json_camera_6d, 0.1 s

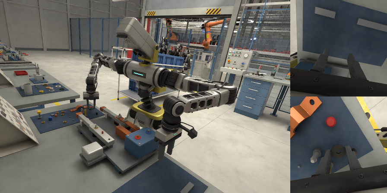R -415 83 1228, -10 94 34, 93 -3 36, 34. L 80 229 632, -10 93 34, -70 18 -69, 45. Base. Camera 588, 10 -93 -34
{"right": {"position": [-0.415, 0.083, 1.228], "rotation": [-0.350, -0.349, 0.869, 0.931, -0.030, 0.363], "gripper": 0.034}, "left": {"position": [0.080, 0.229, 0.632], "rotation": [0.706, 0.311, -0.637, -0.701, 0.177, -0.691], "gripper": 0.045}, "base": [0.000, 0.000, 0.000]}

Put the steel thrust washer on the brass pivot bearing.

{"right": {"position": [-0.412, 0.061, 1.178], "rotation": [-0.374, -0.348, 0.859, 0.922, -0.039, 0.386], "gripper": 0.000}, "left": {"position": [0.080, 0.229, 0.632], "rotation": [0.705, 0.312, -0.636, -0.701, 0.177, -0.690], "gripper": 0.045}, "base": [0.000, 0.000, 0.000]}
